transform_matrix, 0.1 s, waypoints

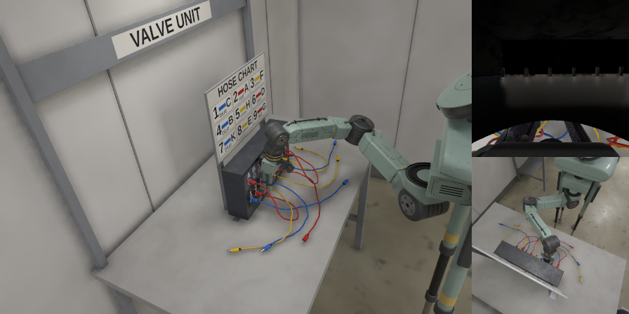R 757 34 89, 20 -1 -98, -3 -100 1, 14. Base. Camera 267 990 934, 46 -70 -54, -87 -48 -11
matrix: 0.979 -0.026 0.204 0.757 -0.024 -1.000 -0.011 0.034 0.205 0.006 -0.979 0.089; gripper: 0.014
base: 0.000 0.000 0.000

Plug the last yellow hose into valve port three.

matrix: 0.980 -0.026 0.196 0.756 -0.024 -1.000 -0.010 0.034 0.196 0.005 -0.981 0.089; gripper: 0.026
